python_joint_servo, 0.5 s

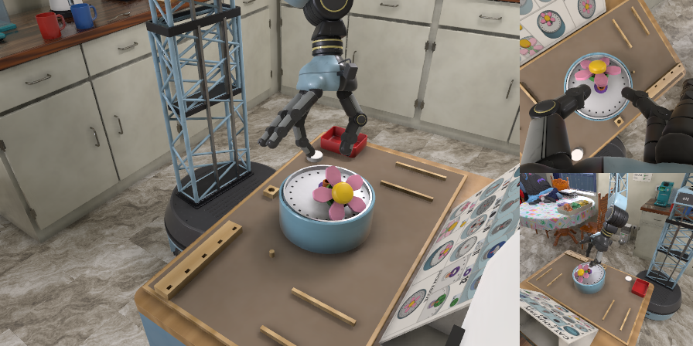R joints 63 78 57 102 62 -57 -7, 748 -341 208, 32 -35 -88, -52 -84 15, 54, tips 0 -40 176, 30 124 157, 0 37 178, -30 124 157. Torso joints 783. Camera 1179 -950 666, -59 57 -58, 71 70 -4
arm.servo_j([1.100, 1.357, 1.002, 1.788, 1.089, -0.988, -0.121])
arm.gripper.move(0.054)
arm.move_thumb(0.000, -0.040, 0.176)
arm.move_index(0.030, 0.124, 0.157)
arm.move_middle(0.000, 0.037, 0.178)
arm.move_ring(-0.030, 0.124, 0.157)
torso.move(0.783)

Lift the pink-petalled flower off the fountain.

arm.servo_j([1.001, 1.384, 1.031, 1.523, 1.467, -1.083, -0.453])
arm.gripper.move(0.059)
arm.move_thumb(0.000, -0.042, 0.176)
arm.move_middle(0.000, 0.040, 0.178)
arm.move_ring(-0.030, 0.125, 0.157)
